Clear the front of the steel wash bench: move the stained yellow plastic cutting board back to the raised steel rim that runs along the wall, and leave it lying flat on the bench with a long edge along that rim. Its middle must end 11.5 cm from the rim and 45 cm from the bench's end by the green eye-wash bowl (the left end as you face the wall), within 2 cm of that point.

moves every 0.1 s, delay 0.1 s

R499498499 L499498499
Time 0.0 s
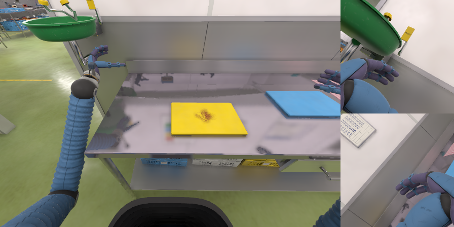C544 R625549342437491577578502563116t515473639i523611642m506611642r489611637e626666238 L430554411562498578573538443116t515527639i523389642m506389642r489389637e385657281

Le491496498
Le476489496
Le466483495
Le464480495
Le465479496
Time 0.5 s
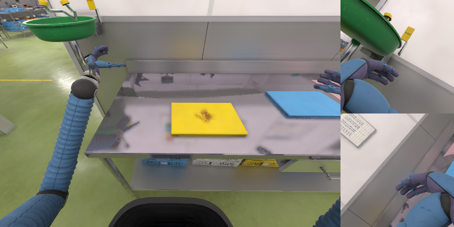C544 R625549342437491577578502563116t515473639i523611642m506611642r489611637e626666238 L431554411562498578573538443116t515527639i523389642m506389642r489388637e377653280

Le465477496
Le466476496
Le468474497
Le469473497
Le470472497
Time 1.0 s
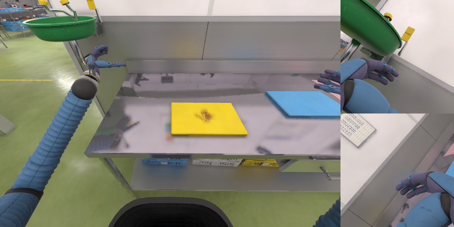C544 R625549342437491577578502563116t515473639i523611642m506611642r489611637e626666238 L431554411562498578573538443116t515527639i523389642m506389642r489388637e359640278

Le472471498
Le476473498
hold
Le495495500
hold
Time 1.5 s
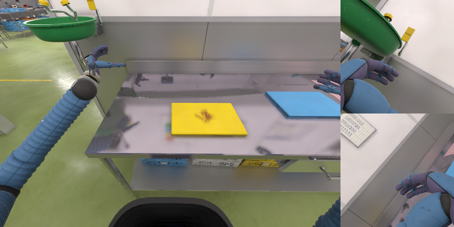C544 R625549342437491577578502563116t515473639i523611642m506611642r489611637e626666238 L431554411563498578573538443116t515527639i523389642m506389642r489388637e346627277

hold
hold
hold
Re511495485
Re523489470
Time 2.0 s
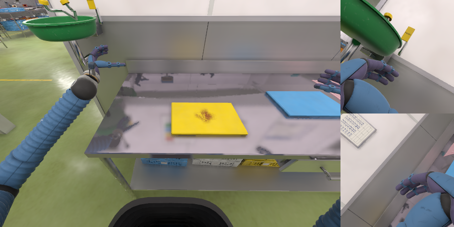C544 R625549342437491577578502563116t515473639i523611642m506611642r489611637e626666238 L431554411563499578572538443116t515527639i523389642m506389642r489388637e346627277

Re527485465 L500498498
Re526484466
Re526482467
Re525481468
Re524479470
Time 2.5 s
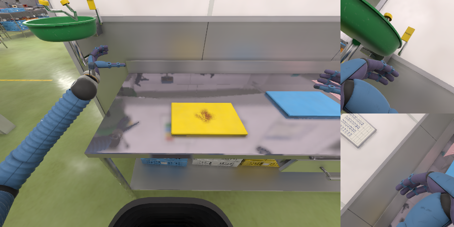C544 R625549342437491577578502563116t515473639i523611642m506611642r489611637e640658221 L431554411563499578572538443116t515527639i523389642m506389642r489388637e345627277

Re523478471
Re518482478
hold
hold
hold
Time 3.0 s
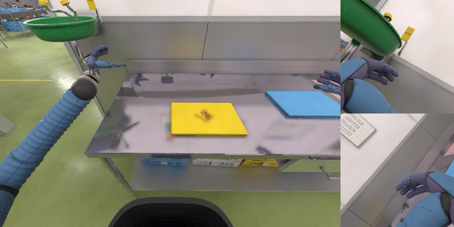C544 R625549343437491577578502563116t515473639i523611642m506611642r489611637e650649209 L431554411563499578572538443116t515527639i523389642m506389642r489388637e345627277

R497500500500498498500 L504500495499501501500
R494502502499497496500 L511502489498502503500
R490506506497494492500 L521505480495505506500e484481497
R486511509496491488500 L531508473492508508500e478472498
R484513509496489486500 L534510470491509510500e480470500
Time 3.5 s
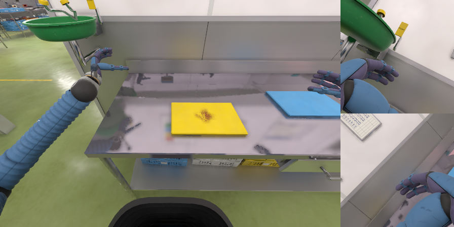C544 R622552344432499573573497568116t515473639i523611642m506611642r489612637e654645207 L438557405566507575567539437116t515527639i523389642m506389642r489388637e342623276

R484513509495489487500 L534511471491509510500e483472502
R484512510495489487500 L532511472491508510500e486472505
R485513510495489486500 L531512473491509511500
R485514509495489486500 L530512474491509511500
R485514509496490487500e524464504 L529512474491509510500
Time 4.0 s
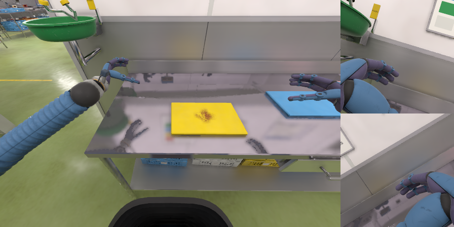C544 R613562349421524557555487582116t515473639i523611642m506611642r489612637e668627204 L456565390573531561549538422116t515527639i523389642m506389642r489388637e334609278

R485514509496490487500e523463507 L528512476491509510500
R485514508495489486500e522464511 L527512477491509510500
R486514508495489486500e521464513 L526513478491509510500
R486515508495489486500 L526514478491509510500
R487515508496490486500 L525514479491509510500
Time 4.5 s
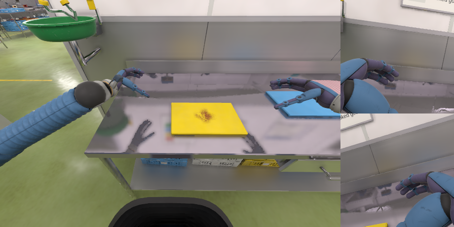C544 R605572353420548537534483593116t515473639i523611642m506611642r489612637e680608209 L472574377574553542529532410116t515527639i523389642m506389642r489388637e334601286

R486516507496490487500 L524514481491509510500
R486516507495490487500 L523515482491509510500e511491522
R487516507495489486500 L522515482492509510500e512491522
R487517507496489486500 L521515483492509510500
R488517506496490487500 L519516484491508510500
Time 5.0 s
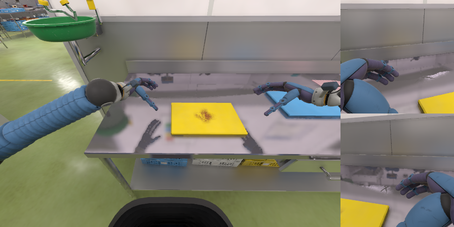C544 R599583357430569517510486598116t515473639i523611642m506611642r489612637e689587219 L485584366567571521509520402116t515527639i523389642m506389642r489388637e340596297

R490516505496491488500 L517514486492507509500
R491514504497493490500 L514513488494506507500
R493512503498496494500 L511510491496504504500
R495508501 L507507493
R497504499 L504503495
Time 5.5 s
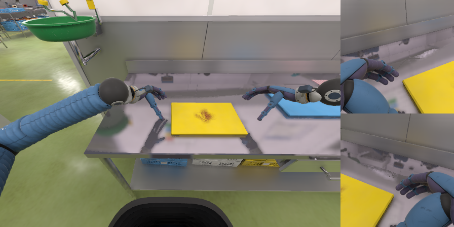C544 R595593359441581504495491600116t515473639i523611642m506611642r489612637e693564229 L492592359559580505497509400116t515527639i523389642m506389642r489388637e347596306

hold
L499499499
hold
hold
hold
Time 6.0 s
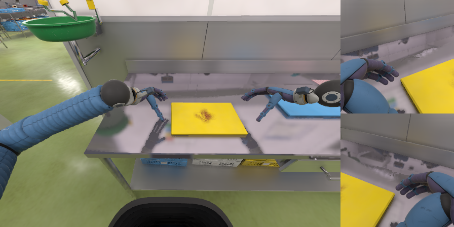C544 R594593359441580505496491600116t515473639i523611642m506611642r489612637e693563229 L493593358559580505497509400116t515527639i523389642m506389642r489388637e347597306

R499497499
R498496498 L498498498
R498496498
hold
L499498499
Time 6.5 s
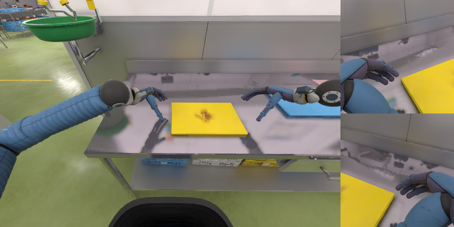C544 R594593359441581505496491599116t515473639i523611642m506611642r489612637e693563229 L493593358559580505497509400116t515527639i523389642m506389642r489388637e347597306

hold
R499500499 L499500500
R499508500 L500508501
R498517500 L502517501
R495527501 L505526502e504514496
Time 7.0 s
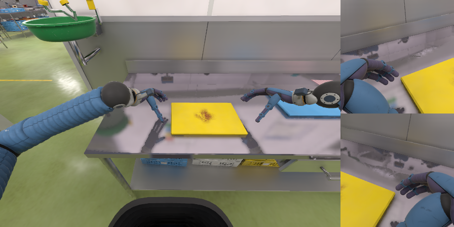C544 R594596359441580505496491599116t515473639i523611642m506611642r489612637e693562230 L493596359559580505497509400116t515527639i523389642m506389642r489388637e347598306

R492529501 L508529502501500500500e506516497
R491522500501501500500 L509522501
R489511499 L510511500
R485503499500500500500 L513503499
R483500501 L514500500
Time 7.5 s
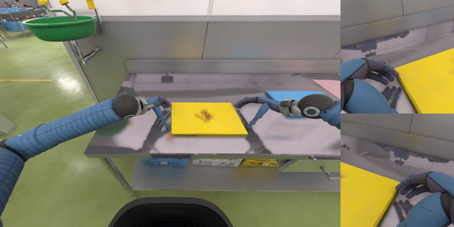C544 R589607360441580506496490599116t515473639i523611642m506611642r489612637e693555233 L498607360559581506497510401116t515527639i523389642m506389642r489388637e350605305

R488498506 L508499506500500500500
R492499512 L502499514
R491499525t503502501e487449543 L498499526t503497501
R489499537t504503501m504502501 L495500538500501499500t504497502m504498501e502494505
R487499547m505502501 L494500547t505496502m504497501e503493507
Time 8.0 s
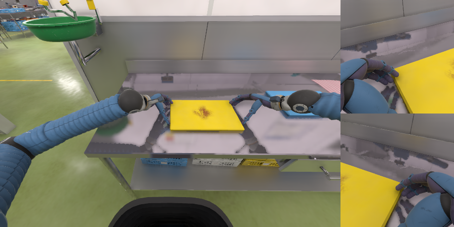C544 R585607369441581506497491600116t512471638i523611642m502610641r489612637e690533247 L499607369559581506497509400116t512530637i523389642m503391641r489388637e354606309

R486499552501499501500t505503502m505502501 L493499551500501498500t505496502m505497501e506494509
R486499553m506501501e470472562 L493499553t506496502m506497501e508496510
R486499553501499502500t505502501m507501501e474489555 L493499553t506496502m506498501e510496512
R486498553t505503501 L494499553t506496502m507499501e512496514
R486498553m508501501 L495499553501501498500t506496502e514497515
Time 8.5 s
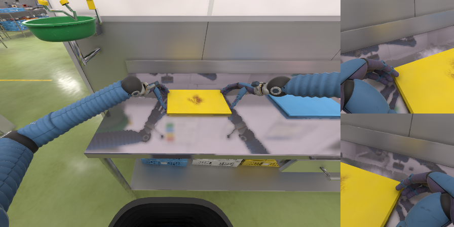C544 R581607396440580505497491600116t514472638i523611642m503611642r489612637e677515276 L494607396559580505497509400116t514528638i523389642m504389642r489388637e356601313

R485498553501499501500t505503502m508501501 L495498553t506496502e516497515
R484498553m509501501 L495498553m507499501e518496516
R484498553501499501500e479525543 L495498552501501498500e519495518
R484498553t505502501m509501501e475521544 L495498552e521496519
R484497552501499502500e472519544 L495498552m507500500e524496520
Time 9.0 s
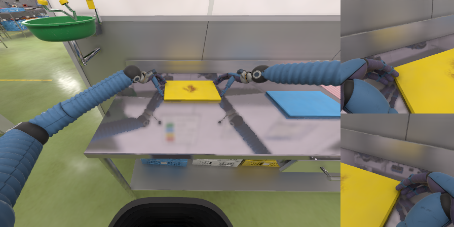C544 R576608425439579505497491600116t515473639i523611642m505612642r489612637e668524296 L489607425561579506497509400116t515527639i523389642m505388642r489388637e363597320

R483497551e470521542 L496498552501501498500t505496502m507500500e526495520
R484497548e468517541 L497498548e527495520
R485497543502498501500m508499500e465508538 L498497542e526496518
R486497535m507499500e467503533 L499497534e524497516
R487497526t504501500e472504527 L501497526m507501501e521498513
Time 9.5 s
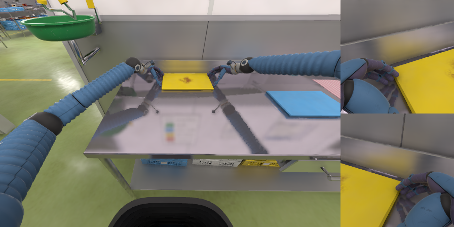C544 R572608450438578505497491600116t516474639i523611642m506612642r489612637e653528315 L484607450561579505498509400116t516527639i523389642m506388642r489388637e373593329

R489496516e480506519 L502497516e516499509
R491496509m507499501e486506513 L504497508
Rt503502501 L505497502
Rt503503502m507498501 L506497499t504496502m507502500
Rt503504502
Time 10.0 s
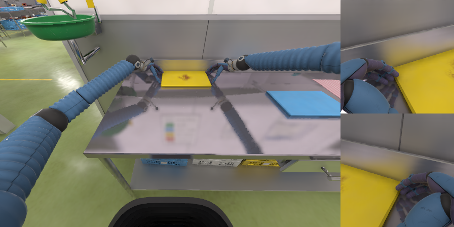C544 R571607457438578506498491600116t516473638i523611642m506612642r489612637e644526322 L483607457561579506498509400116t516527639i523389642m506388642r489388637e378592332

Rt503505502
Rm506499500
R497494498 L501494498t504495502
R503490498t503505502 L495491497
R509478494m505498500e509506494 L489478493m505501501
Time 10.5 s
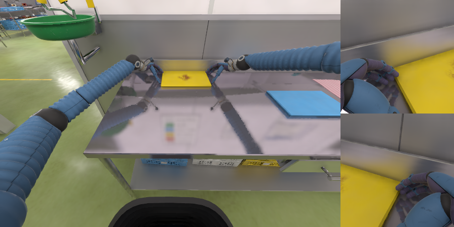C544 R571607457438578506497491600116t516476640i523611642m508611642r489612637e645526322 L482607457561579506498509400116t517526639i523389642m509389642r489388637e378591332

R515463487m501499500e515495485 L483463487501501499500t501499500m501500500
R514456477t498497499m496500500e519488479 L485455478t497503499m495500500
R507457469t497495498m495501500e519484476 L491459470t496504499
R502464463t497495498m497501500e517479474 L496466463m497500500
R499470458m498500500e516475471 L498471458m498499500
